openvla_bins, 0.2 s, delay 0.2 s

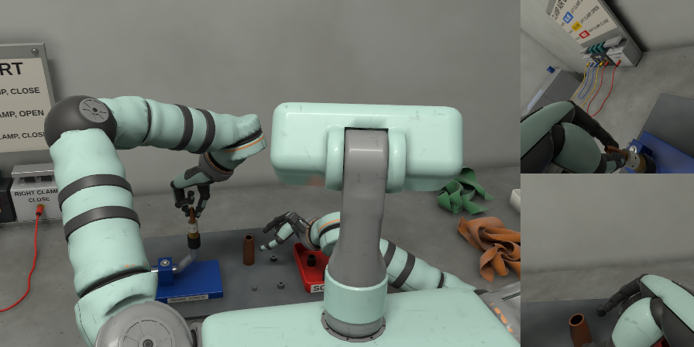R 12 135 1161, -79 47 40, 13 -52 85, 29, tips 13 11 104, 13 68 105, 6 37 62. L -130 73 1048, -2 85 52, 99 10 -12, 0, tips 13 -29 104, 14 -46 106, 6 -37 53. Base. Camera 805, 1 -85 -52

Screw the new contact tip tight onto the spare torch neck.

128 128 128 128 128 128 92 128 128 128 128 128 128 128 128 128 128 129 128 127 197 171 1 128 128 128 128 128 128 128 128 128 128 128 128
